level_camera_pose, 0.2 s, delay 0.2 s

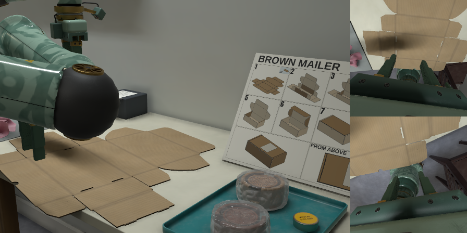R -275 289 760, -2 100 7, 63 6 -77, 48. L -253 179 1027, 0 100 0, 52 0 -86, 60. Base. Camera 1196, 0 28 96, 100 0 0
R431572440498600507563506423048 L437545507500600500552500414060 B500500500

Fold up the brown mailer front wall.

R425584440495598518562517424000 L436562508500600500558500419021
